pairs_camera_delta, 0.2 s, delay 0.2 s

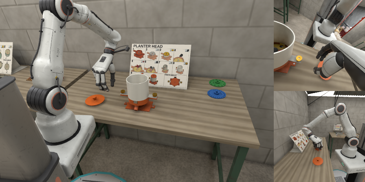R -172 -30 1062, 11 87 47, -53 45 -72, 39, tips 22 36 177, 34 96 178, 9 97 178, -14 57 94, -30 55 84. Base. Camera 627, -7 -85 -52

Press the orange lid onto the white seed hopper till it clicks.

position x=-60 y=+12 z=+20 rotation rx=+0.0 ry=-14.7 rz=-6.9 grip=+2 thumb thumb_x=+0 thumb_y=-1 thumb_z=+0 index index_x=+0 index_y=+1 index_z=+0 middle middle_x=+0 middle_y=+1 middle_z=+0 ring ring_x=+0 ring_y=+0 ring_z=+0 little little_x=+0 little_y=+0 little_z=+0 | base forward=+0 left=+0 turn_left=+0.0
